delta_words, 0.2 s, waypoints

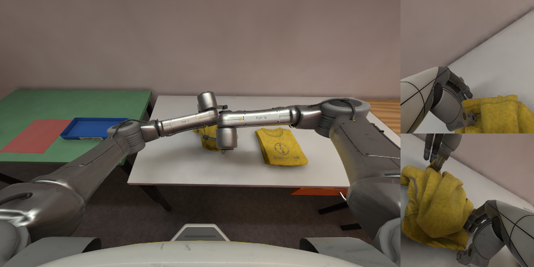R 131 606 408, 0 100 0, 46 0 89, 47, tips 13 19 134, 25 82 135, 6 83 135, -11 83 131. L 31 570 589, 0 100 0, 14 0 -99, 30, tips 15 -27 134, 25 -73 136, 6 -74 135, -11 -74 131. Base. Head 0 50. Camera 1450, 0 77 64, 100 0 0

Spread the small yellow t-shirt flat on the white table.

R right 1 down 5 tipaway 0 close 1t500500500i500500500m500500500r500500500 L open 1t500500500i500500500m500500500r500500500 B500500500
